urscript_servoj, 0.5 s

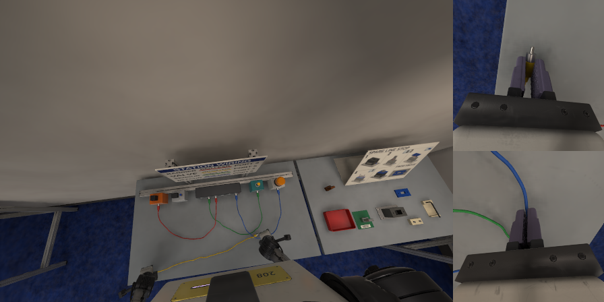R joints -36 15 -29 87 -26 -55 121, 39 -223 51, 9 -26 -96, -95 -31 0, 3. L joints -44 20 -1 75 -9 -35 116, -45 452 37, -2 33 -94, 100 8 0, 13. Torso joints 759. Base. Camera 215 -8 1032, 36 -5 -93, -14 -99 0
servoj([-0.6243, 0.2683, -0.5144, 1.5127, -0.4512, -0.9674, 2.1052]) # right
rq_move(246) # right
servoj([-0.7717, 0.3477, -0.0203, 1.3084, -0.1511, -0.6177, 2.0235]) # left
rq_move(221) # left
set_torso([0.759])
set_base([0.000, 0.000, 0.0000])

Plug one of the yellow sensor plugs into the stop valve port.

servoj([-0.6229, 0.2677, -0.5146, 1.5090, -0.4523, -0.9657, 2.1061]) # right
rq_move(255) # right
servoj([-0.7540, 0.4672, -0.0315, 1.1929, 0.0066, -0.5138, 1.9733]) # left
rq_move(255) # left
set_base([0.000, 0.000, 0.0001])
